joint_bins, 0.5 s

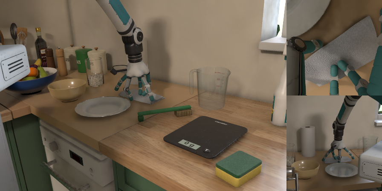R joints 35 63 75 -1 37 11, 593 -378 21, 6 -6 -100, 70 -70 8, 40, tips 0 -51 147, 112 -36 129, 9 13 147, -10 13 146, -110 -36 130. Torso joints 863. Camera -507 -408 390, 95 1 -32, -1 -100 -5

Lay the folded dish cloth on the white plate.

127 128 130 125 124 131 65 128 128 128 128 128 128 128 128 128 128 128 128 128 128 128 128
